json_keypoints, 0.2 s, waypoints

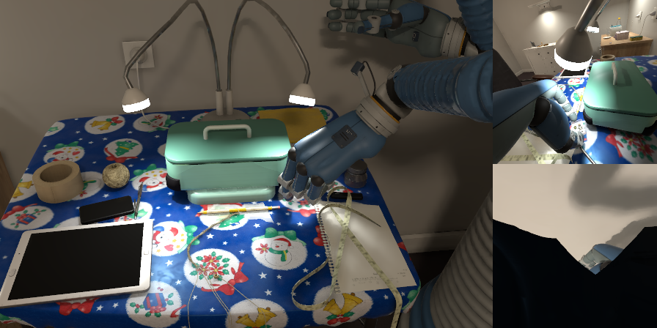R 510 -275 346, 100 3 4, 3 -100 -5, 154, tips 26 -17 196, 37 167 199, 7 168 200, -22 168 194. L 654 -34 46, 18 -29 -94, -86 -50 -1, 19, tips 27 -44 198, 28 -106 200, 11 -72 104, -18 -68 92. Camera 842 759 674, -7 -82 -57, -100 10 -1
{"right": {"points": [389.8, -278.7, 340.9, 506.8, -188.4, 349.8, 512.5, -361.7, 341.3], "thumb": [26.3, -17.2, 196.4], "index": [37.1, 167.0, 198.5], "middle": [7.0, 167.8, 199.6], "ring": [-22.1, 168.4, 193.7]}, "left": {"points": [631.9, 1.2, 158.7, 636.9, -43.7, 45.8, 670.4, -24.2, 46.2], "thumb": [26.9, -44.0, 198.2], "index": [27.9, -105.9, 200.4], "middle": [11.2, -71.5, 104.3], "ring": [-18.4, -68.0, 92.4]}}

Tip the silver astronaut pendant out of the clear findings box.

{"right": {"points": [390.0, -277.7, 341.3, 507.0, -187.4, 350.0, 512.6, -360.7, 341.6]}, "left": {"points": [698.8, 82.9, 168.7, 689.7, 41.2, 56.0, 712.4, 42.3, 56.0], "thumb": [27.4, -50.3, 197.0], "index": [28.7, -100.6, 198.6], "middle": [11.2, -71.5, 104.2], "ring": [-18.4, -67.4, 92.7]}}
